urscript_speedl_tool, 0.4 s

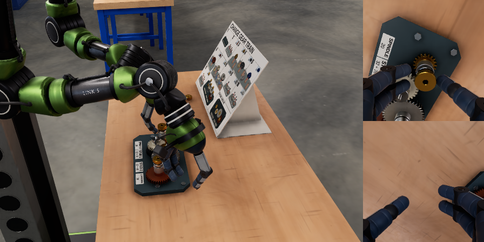R 0 538 614, 0 100 0, -79 0 61, 38, tips 0 -28 145, 12 27 146, -12 27 147. L -77 613 950, -1 100 -1, 91 1 42, 33, tips 0 26 146, 12 -24 147, -12 -25 147. Base. Camera 698, -1 53 85, 100 2 0

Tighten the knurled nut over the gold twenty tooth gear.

speedl(in_tool([0.000, 0.000, 0.000, 0.00, 0.00, 0.00]), a=5) # right
rq_move(178) # right
set_thumb([0.000, 0.000, 0.000]) # right
set_index([0.000, 0.000, 0.000]) # right
set_middle([0.000, 0.000, 0.000]) # right
speedl(in_tool([-0.001, 0.002, 0.002, -0.01, 0.01, -1.68]), a=5) # left
rq_move(188) # left
set_thumb([0.000, 0.000, 0.000]) # left
set_index([0.000, 0.000, 0.000]) # left
set_middle([0.000, 0.000, 0.000]) # left
set_base([0.000, 0.000, 0.000])
